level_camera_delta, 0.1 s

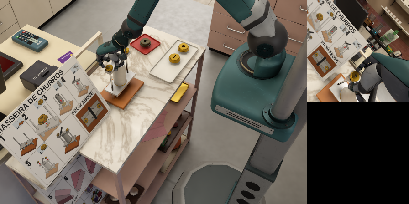R -179 922 908, 3 100 -1, -94 4 33, 25, tips 15 19 124, 15 75 125, 6 43 74. Base. Camera 1135, 0 78 62, 100 0 0

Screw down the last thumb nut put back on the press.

R500500498511483497501t500500500i500500500m500500500 B500500500
